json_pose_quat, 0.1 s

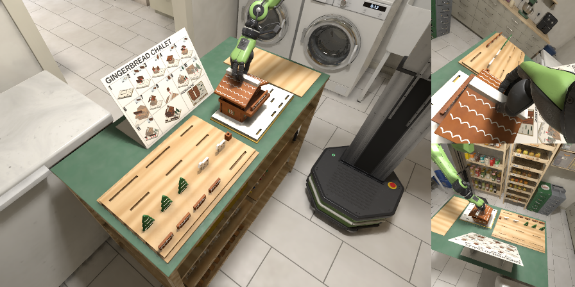R 485 -577 187, -1 0 -100, 100 4 -1, 16, tips 15 31 124, 24 62 125, 6 62 125, -10 43 56. Base. Camera 1207 -126 836, -48 -39 -78, -62 78 -1
{"arm": {"position": [0.485, -0.577, 0.187], "rotation": [0.004, -0.694, -0.720, 0.001], "gripper": 0.016, "thumb": [0.015, 0.031, 0.124], "index": [0.024, 0.062, 0.125], "middle": [0.006, 0.062, 0.125], "ring": [-0.010, 0.043, 0.056]}, "base": [0.000, 0.000, 0.000]}

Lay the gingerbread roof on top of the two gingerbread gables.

{"arm": {"position": [0.485, -0.576, 0.185], "rotation": [0.001, -0.694, -0.720, 0.006], "gripper": 0.001, "thumb": [0.016, 0.046, 0.119], "index": [0.023, 0.055, 0.123], "middle": [0.006, 0.055, 0.121]}}
